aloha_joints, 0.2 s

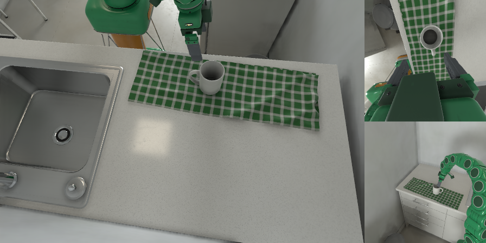R joints 36 6 13 20 -17 24 -41, 460 -439 1098, 19 0 -98, -1 -100 0, 94. Camera 491 -854 1564, -9 34 -93, 99 13 -5
[0.633, 0.108, 0.220, 0.355, -0.300, 0.413, -0.721, 1.00]

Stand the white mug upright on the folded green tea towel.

[0.690, 0.070, 0.203, 0.388, -0.281, 0.414, -0.723, 1.00]
